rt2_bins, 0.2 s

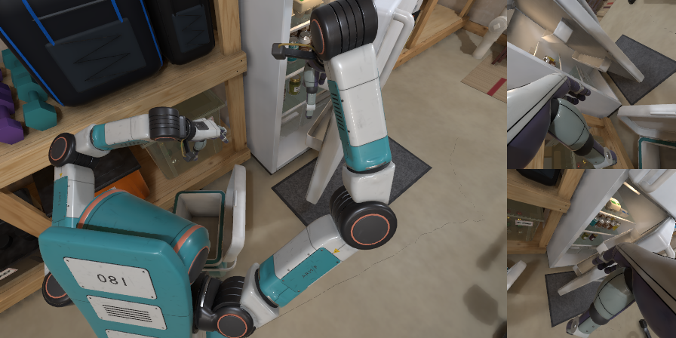R 566 -309 1068, -6 0 -100, 100 0 -6, 93, tips 15 -10 122, 21 103 119, 4 105 123, -13 105 119, -28 101 98. L 590 -38 809, 13 11 -99, -71 70 -2, 93, tips 15 10 122, 21 -103 119, 4 -105 123, -13 -106 119, -28 -102 98. Camera 91 -256 1458, 56 9 -83, 14 -99 -2

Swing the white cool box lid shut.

0 128 129 129 128 128 129 0 128 128 128 128 128 128 128 128 128 128 128 128 128 128 128 121 113 94 128 126 104 0 128 128 128 128 128 128 128 128 128 128 128 128 128 128 128
